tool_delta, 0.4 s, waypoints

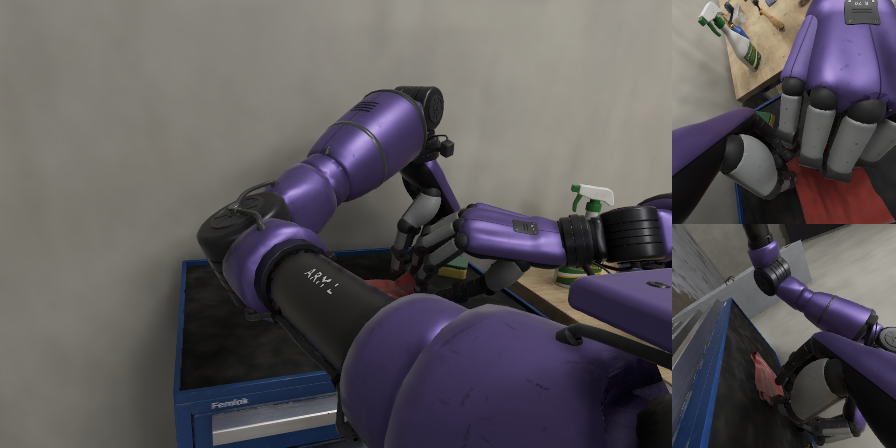R 211 380 769, -48 77 41, -85 -53 0, 22, tips 26 57 218, 37 106 220, 7 106 219, -22 107 212, -48 111 191. L 175 387 877, -38 91 -15, -80 -41 -44, 22, tips 26 -58 218, 36 -106 220, 7 -106 220, -22 -107 213, -48 -110 191. Camera 431, 2 32 95, 100 -5 0

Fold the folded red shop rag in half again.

R483502469501500500501t500500500i500500500m500500500r500500500l500500500 L501498464500499500501t500500500i500500500m500500500r500500500l500500500
